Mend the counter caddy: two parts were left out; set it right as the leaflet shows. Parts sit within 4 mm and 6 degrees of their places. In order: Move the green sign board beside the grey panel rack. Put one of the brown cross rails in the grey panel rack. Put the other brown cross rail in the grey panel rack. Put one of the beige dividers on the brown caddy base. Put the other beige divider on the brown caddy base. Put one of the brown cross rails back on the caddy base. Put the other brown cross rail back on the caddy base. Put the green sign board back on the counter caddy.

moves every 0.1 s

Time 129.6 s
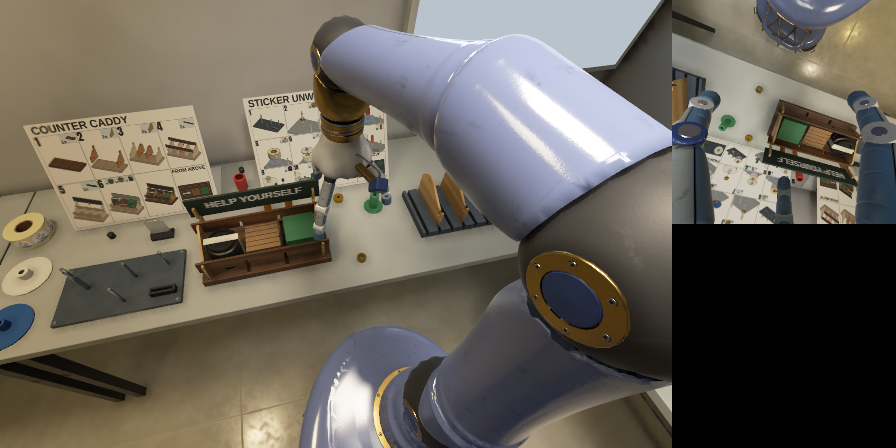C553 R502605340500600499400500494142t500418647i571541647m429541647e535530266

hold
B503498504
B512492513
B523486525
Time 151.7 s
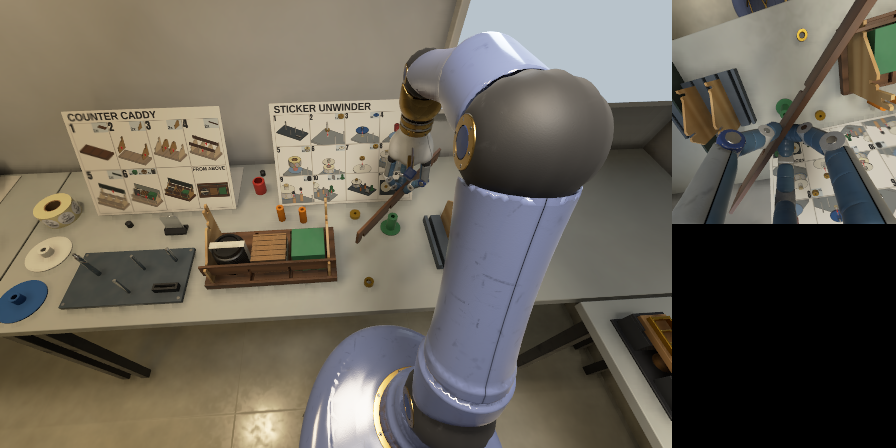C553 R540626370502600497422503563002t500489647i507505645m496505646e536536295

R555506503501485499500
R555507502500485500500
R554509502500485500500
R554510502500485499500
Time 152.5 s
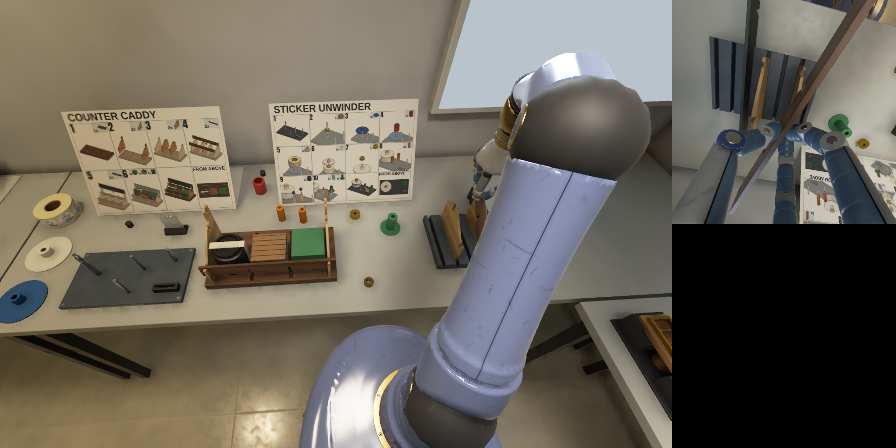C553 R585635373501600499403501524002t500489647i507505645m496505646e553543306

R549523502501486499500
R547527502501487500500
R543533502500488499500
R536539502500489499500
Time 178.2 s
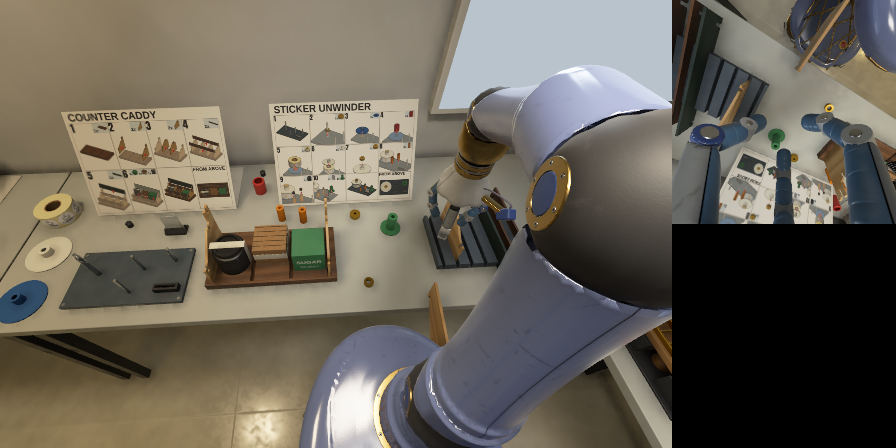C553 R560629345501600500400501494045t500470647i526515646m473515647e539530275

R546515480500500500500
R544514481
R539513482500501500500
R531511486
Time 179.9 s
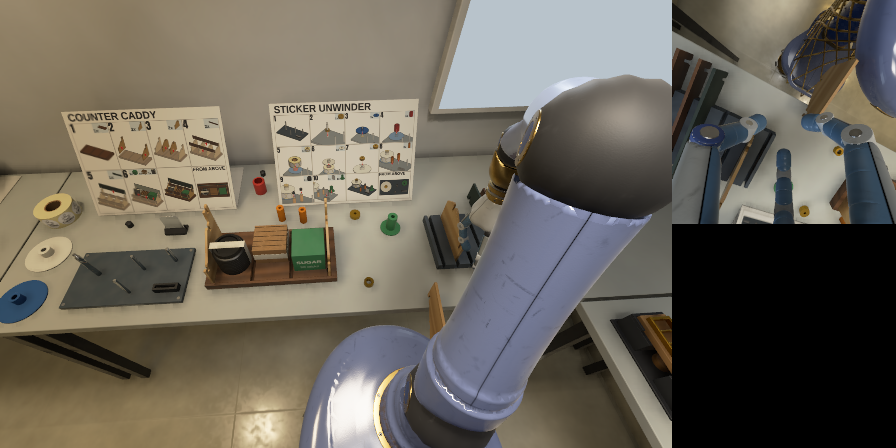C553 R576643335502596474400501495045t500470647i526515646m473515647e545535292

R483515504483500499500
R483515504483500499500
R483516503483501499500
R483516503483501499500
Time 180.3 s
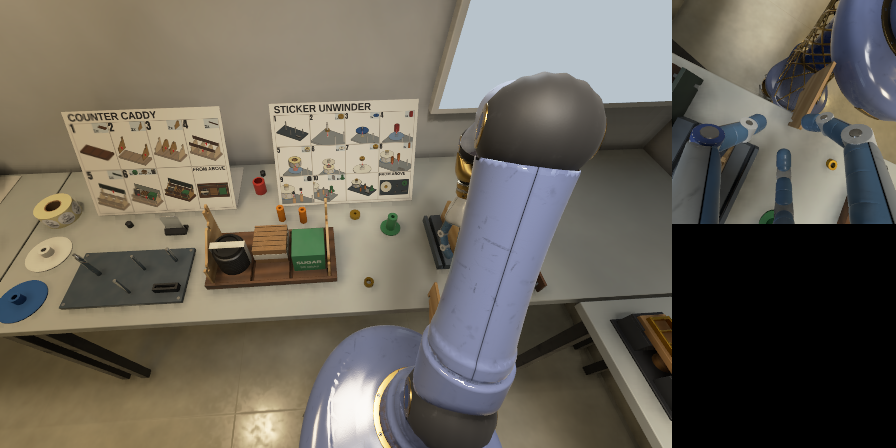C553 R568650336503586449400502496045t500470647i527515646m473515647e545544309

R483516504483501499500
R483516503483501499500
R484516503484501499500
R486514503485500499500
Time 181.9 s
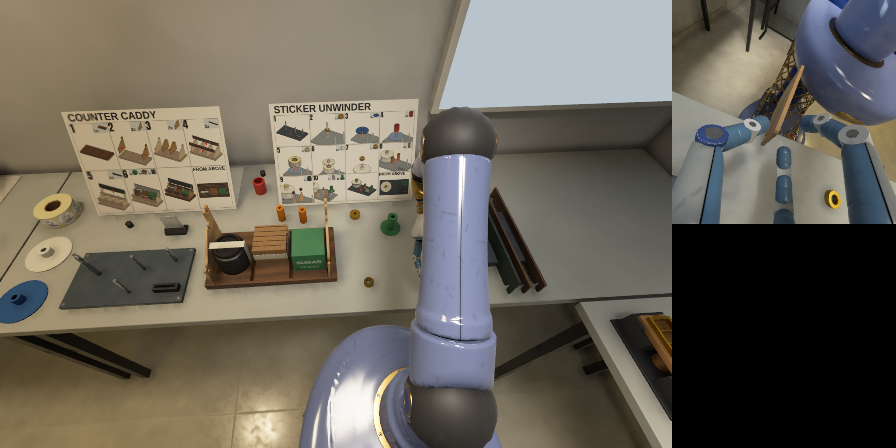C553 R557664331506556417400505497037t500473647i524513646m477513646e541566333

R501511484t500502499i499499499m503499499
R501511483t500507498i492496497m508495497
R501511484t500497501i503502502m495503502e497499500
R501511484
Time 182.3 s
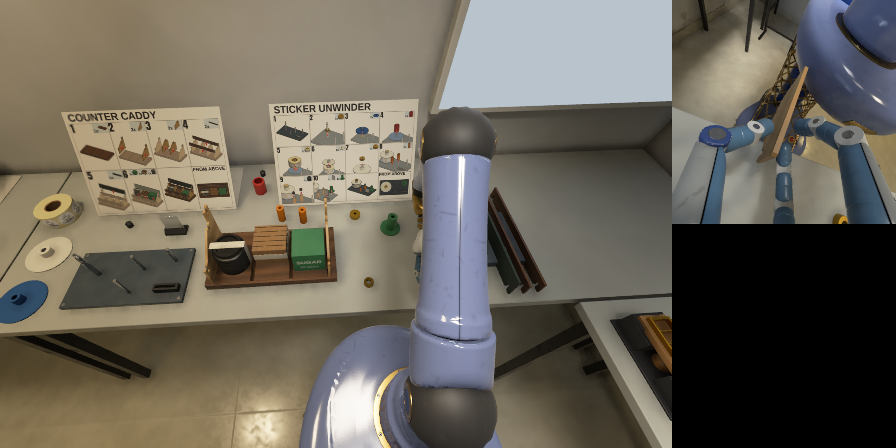C553 R558668325506556417400505497025t500479645i518510644m483509644e541566333

R501510485
R501508488t500498501
R500504493
R500501498
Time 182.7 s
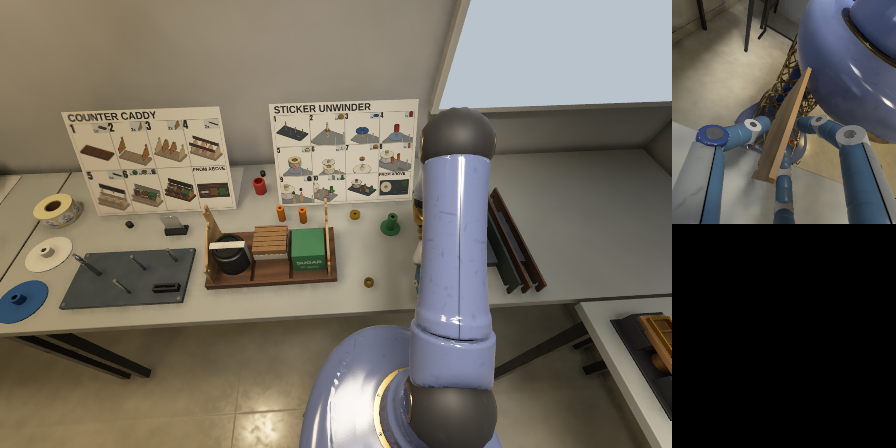C553 R558672320506556417400505497035t500474647i522512646m478513646e541567333

hold
Rt500503500i498499500m502499500
Rt500505500i496498500m504498500
Rt500505500
Rt500505500i496498500m504498500
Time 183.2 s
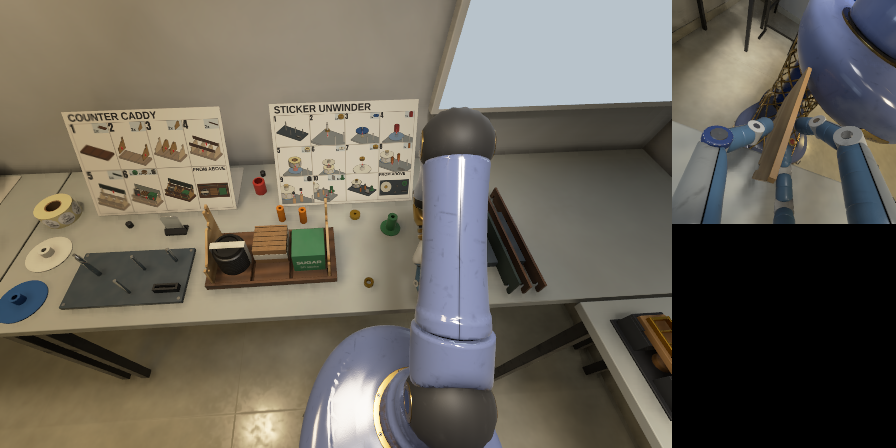C553 R558672320506556417400505497028t500479647i519511646m481511646e541567333

Rt500505500i496498500m504498500
Rt500505500i496498500m504498500
Rt500505500i496498500m504498500
Rt500505500i496498500m504498500
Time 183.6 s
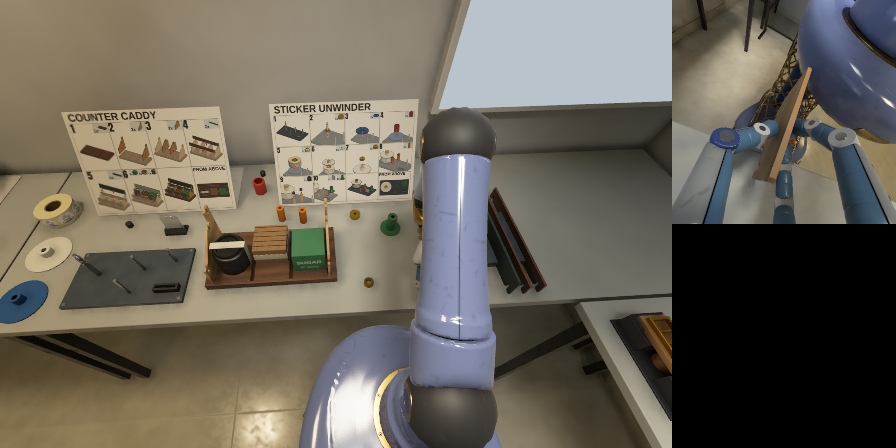C553 R558672320506556417400505497017t500485647i515509646m485509646e541567333

Rt500505500i496497500m504498500
Rt500505500i496497500m504497500
Rt500500499i500499500m504497500
Rt500499499i501500500m504497500
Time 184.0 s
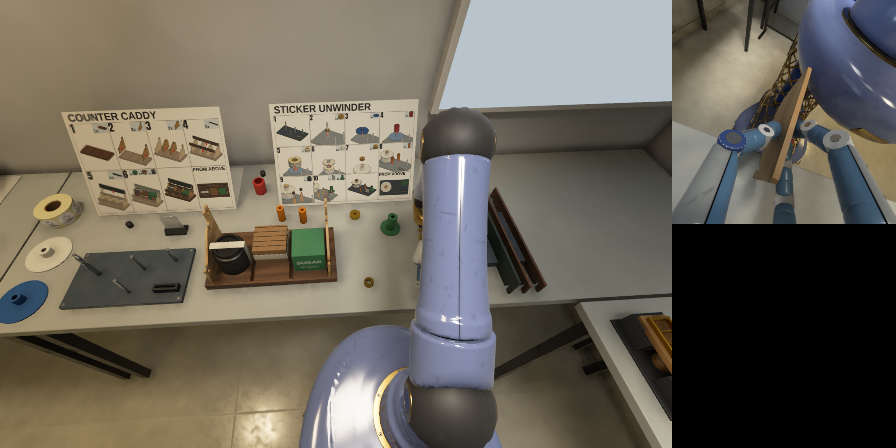C553 R558672320506556417400505497010t500488647i512507647m489507647e541567333

Rm505496499
Rm505496500
Rm505496500
Rt500508496i490494495m509494494
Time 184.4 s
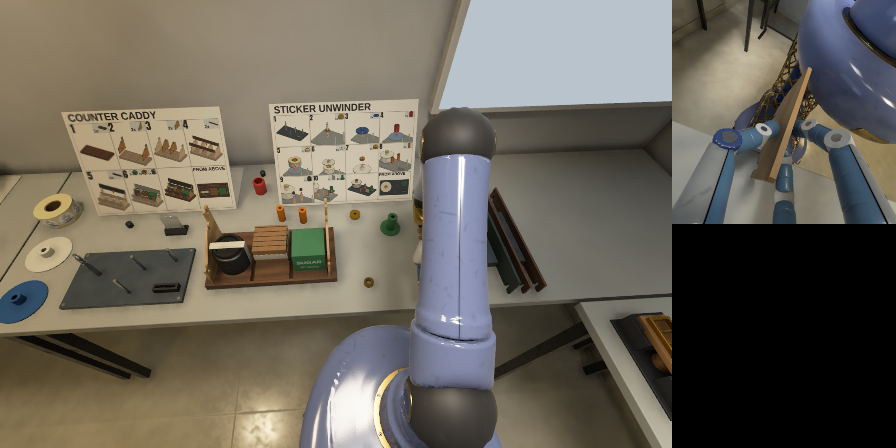C553 R558672320506556417400505497009t500486647i513507647m493505648e541567333

Rt500517491i480489487m518489485
Rt500522487i475486482m523485479
Rm520485482
hold
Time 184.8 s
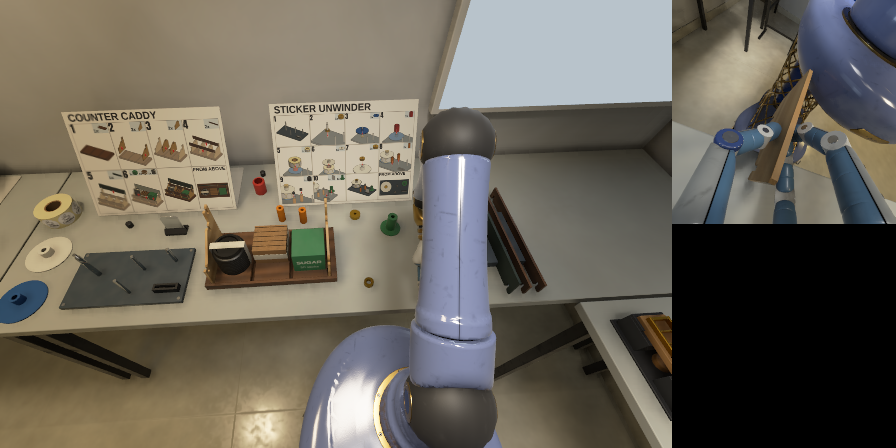C553 R558672320506556417400505497001t500488646i506505644m496504645e541567333

hold
Rm522486481
hold
Rt500520489
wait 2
R500494504
R500489508
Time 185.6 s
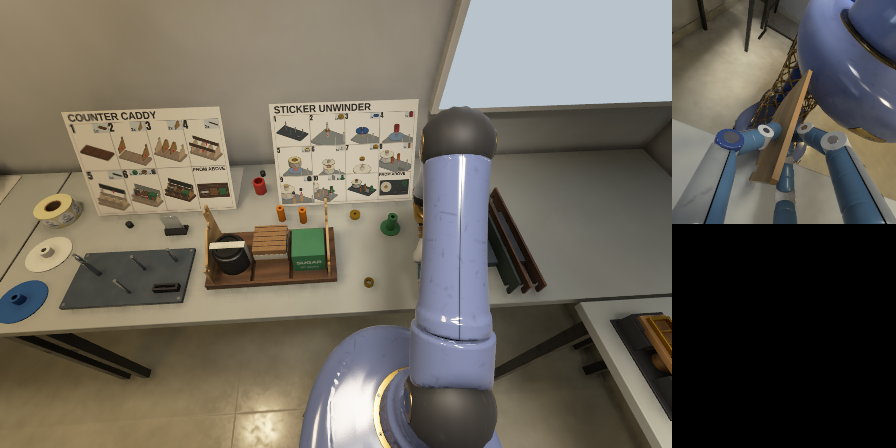C553 R558671321506556417400505497001t500489646i506505644m496505645e541566332

R500486510
R500485511
R500485511
R501485510
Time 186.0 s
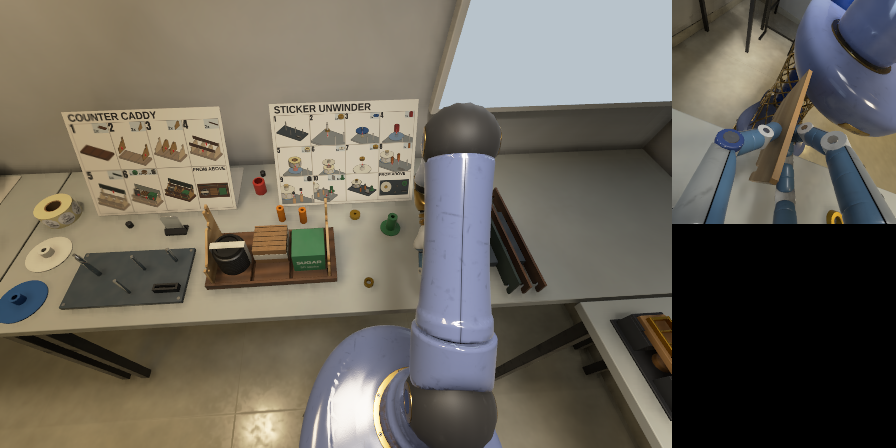C553 R558664326506556418400505497001t500489646i506505644m496505645e541564331

R501485510
R500485511
R500487510
R500489507
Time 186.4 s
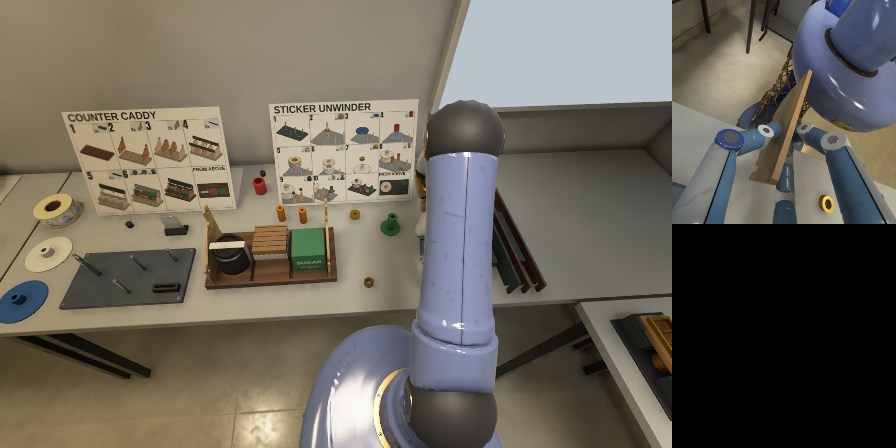C553 R558658330506556418400505497001t500489646i506505644m496505645e541562329

R500494504
R500498501
hold
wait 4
R501500500
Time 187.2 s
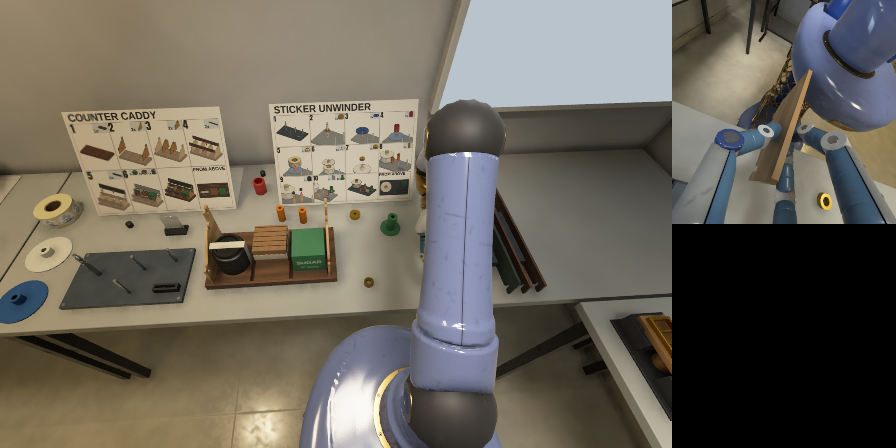C553 R558657331506556417400505497001t500489646i506505644m496505645e540562329

hold
hold
hold
R502494502503499500500
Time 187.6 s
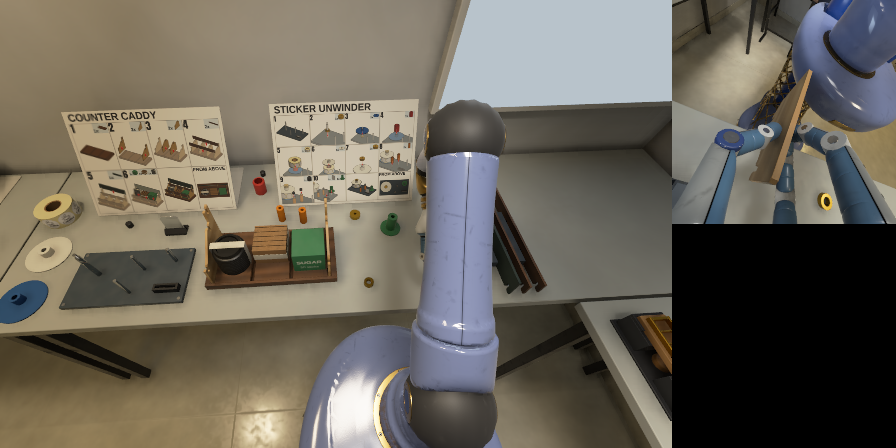C553 R559657331506557418400505496001t500489646i506505644m496505645e541562329

R506486505507498501500
R509477509511498501500
R512472511513498501500
R514468512515497501500
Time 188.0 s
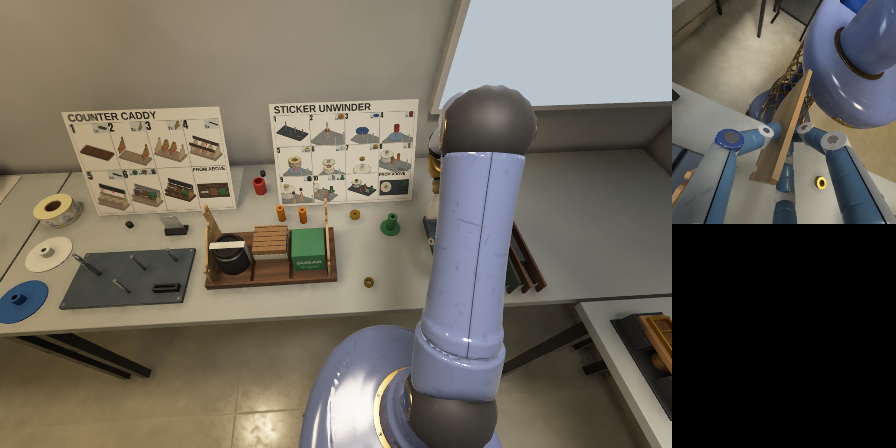C553 R563647336507570429400504494001t500489646i506505644m496505645e542553321

R515467513517497501500
R517471513517497501500
R519477511517498501500
R520482510518499501500
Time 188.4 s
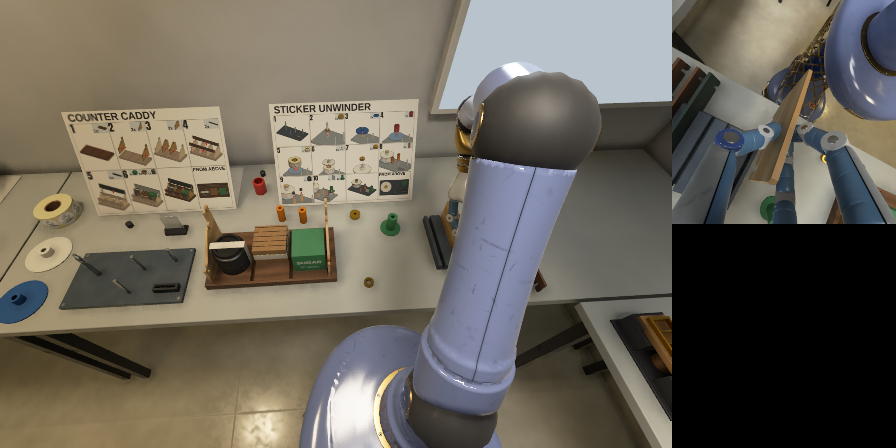C553 R570637341508585448400504492001t500489646i506505644m496505645e544542307

R520486508518499500500
R521488507517500500500
R521489508518500501500
R521490508518500501500
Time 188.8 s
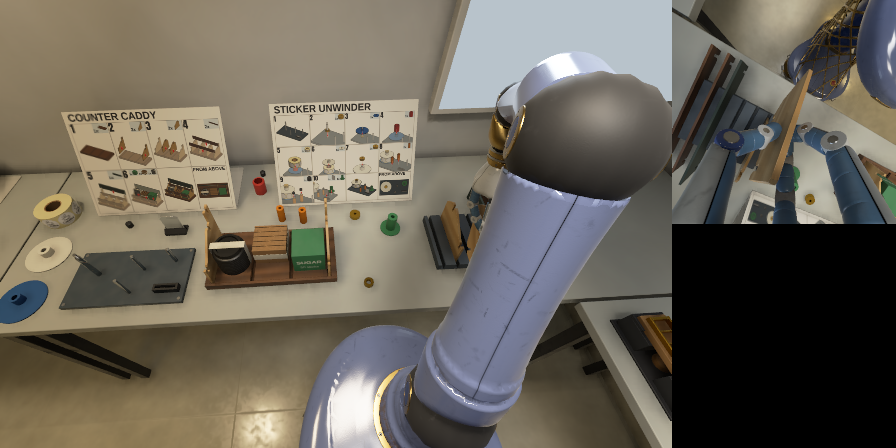C553 R579632346507596473400505493001t500489646i506505644m496505645e545537295

R521491507518500501500
R520494506518500501500
R519498505518500501500
R518505504518500500500
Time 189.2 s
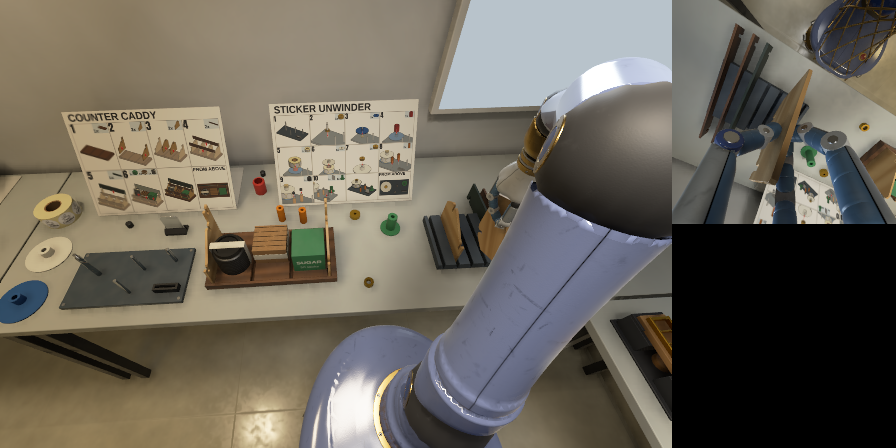C553 R588630350504600500400504494001t500489646i506505644m496505645e547533286

R517510502518500500500
R516512501519500501500
R516513501519500501500
R515516501518500501500
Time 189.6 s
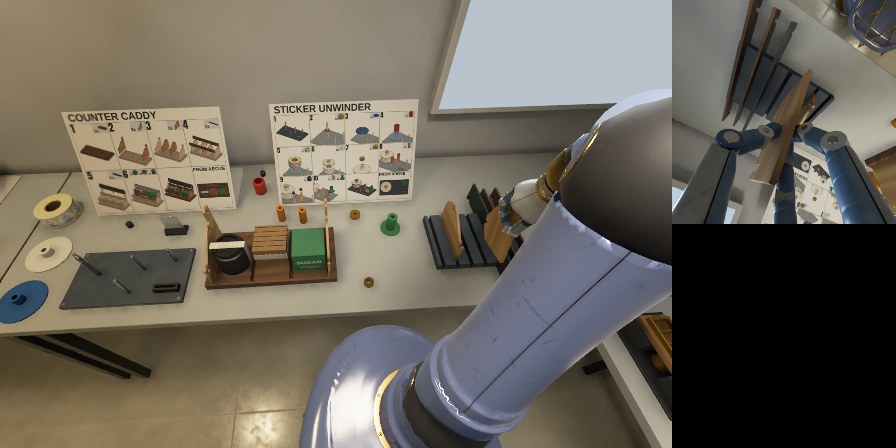C553 R595635352503596527400505495001t500489646i506505644m496505645e548532281

R514518501517499501500
R509516500512499500500
R503513499507500499500
R500514499503499500500
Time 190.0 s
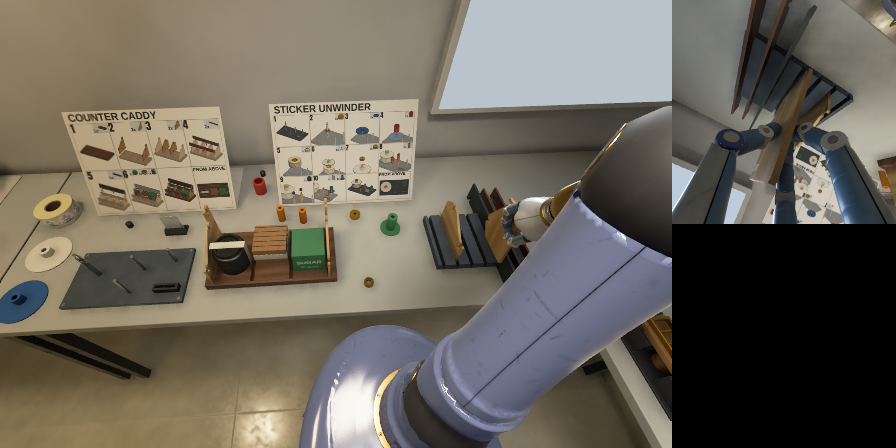C553 R599642352502589545400505495001t500489646i506505644m496505645e552533281

R501514499502499501500e524504489
R501510500504499500500e529504480
R501508500504499500500e527505481
R501508500504499500500e525506484
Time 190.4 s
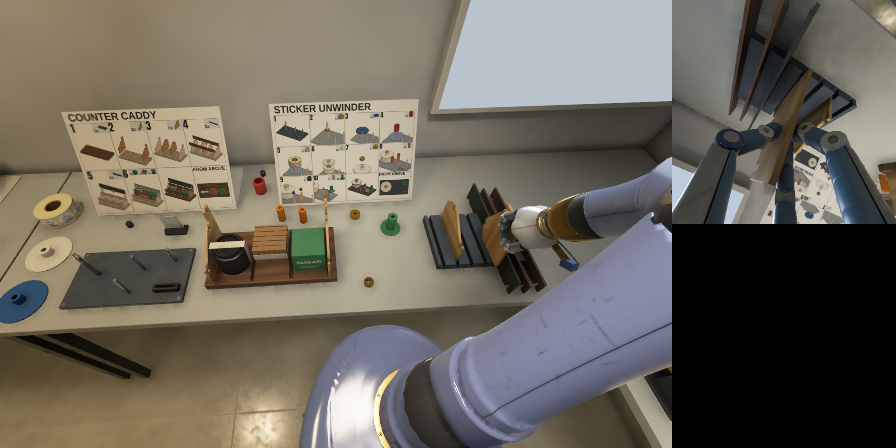C553 R599647352501588548400505494001t500489646i506505644m496505645e563535275

R501512501504498500500e528509484
R501515500505498500500e532512483
R500511500504499500500e524510487
Re511504493
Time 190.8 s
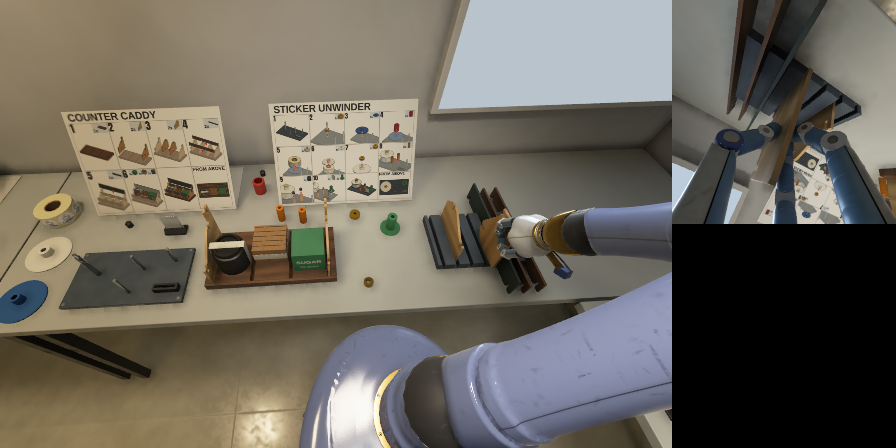C553 R599652353500585553400506492001t500489646i506505644m496505645e575539269

hold
hold
R499501500501500501500
R498503501502501501500
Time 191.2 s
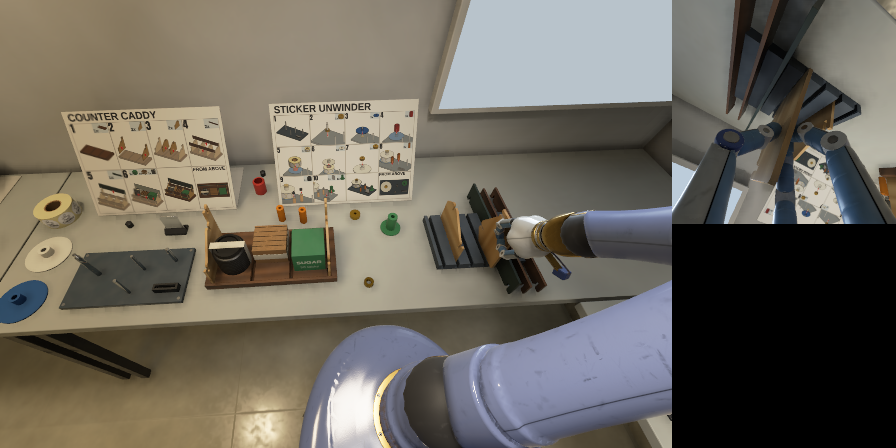C553 R599652353500584554400505492001t500489646i506505644m496505645e576539268

R499506500
R500508500
R500510500
R500511500
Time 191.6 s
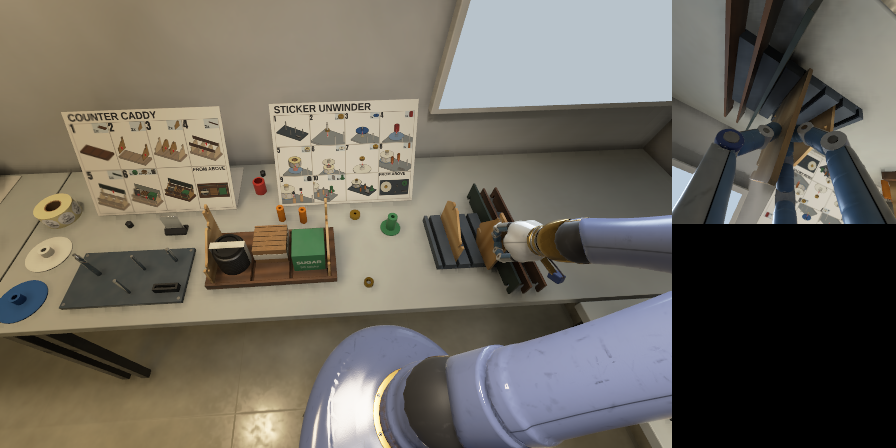C553 R599656353500584555400505493001t500489646i506505644m496505645e580542268

R500511500
R499511500
R499507499
hold
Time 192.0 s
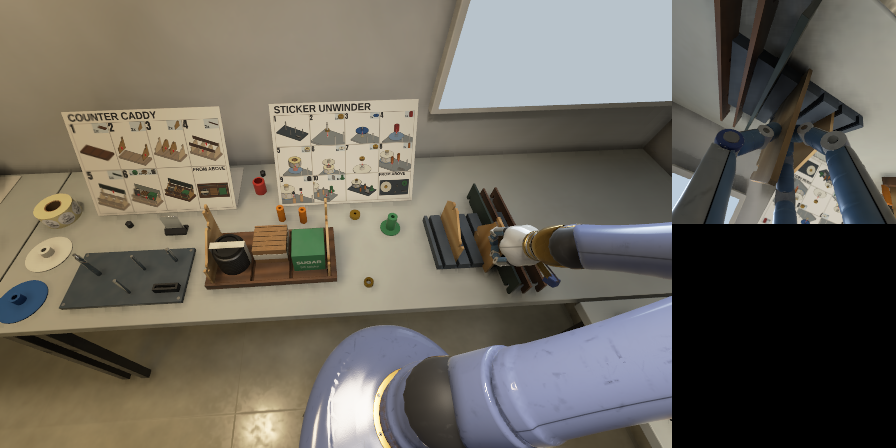C553 R599660353500584555400505493001t500489646i506505644m496505645e584544268

R500501500
hold
Rt500515492i484490489m517488487
Rt500505498i494496497m506496496
Rt500499500i501500500m499500500
Rt500499500i501500500m499501500
R500500500t500499500i502501500m499501500
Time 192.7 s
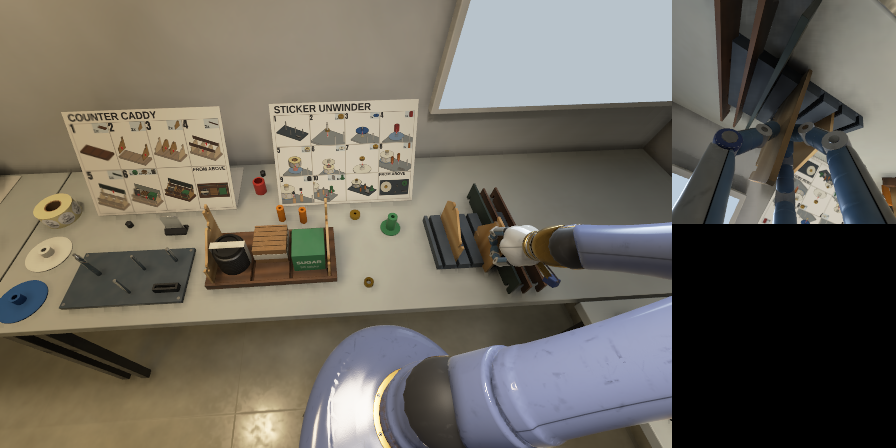C553 R599660353500584555400505493005t500487647i507506645m494505646e585544268

Rt500499499m499501499
Rt500495499i505502500m494503500
Rt500487499i511505501m485507500
R500500500t500484501i516508502m482508501
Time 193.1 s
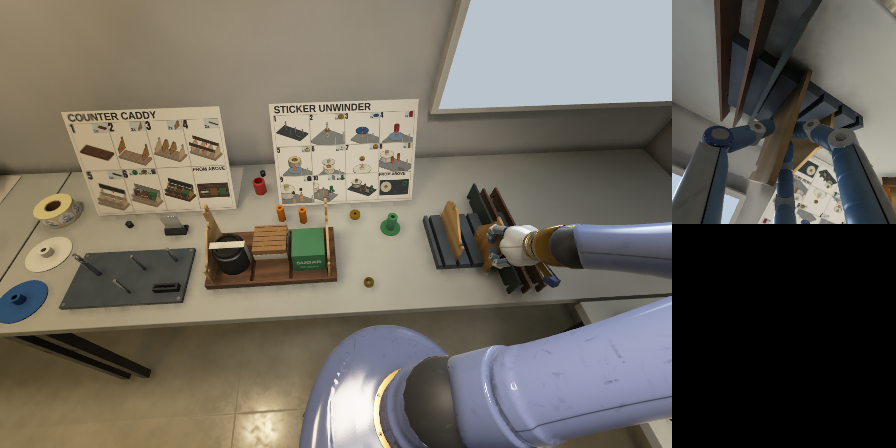C553 R599660353500584555400505493024t500477646i515510645m485510646e584544268

Rt500490501
Ri508504501
hold
Re503502497
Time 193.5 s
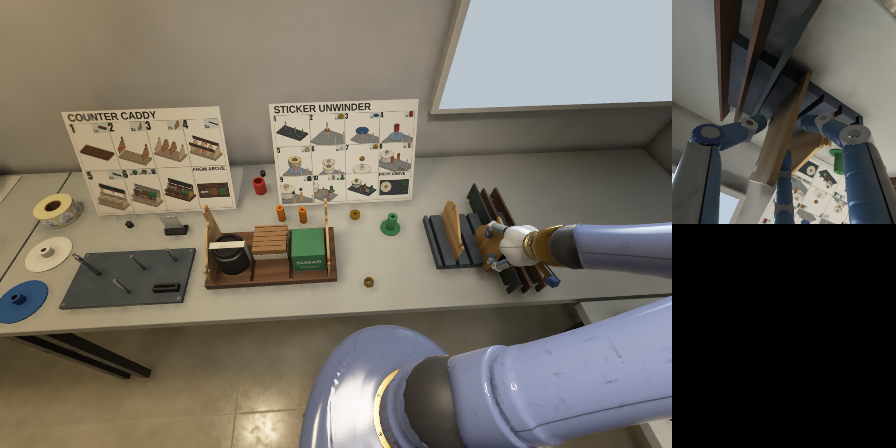C553 R599660353500584555400505493043t500470647i525515647m475515646e585544268

hold
Rm499500500
hold
R500499500
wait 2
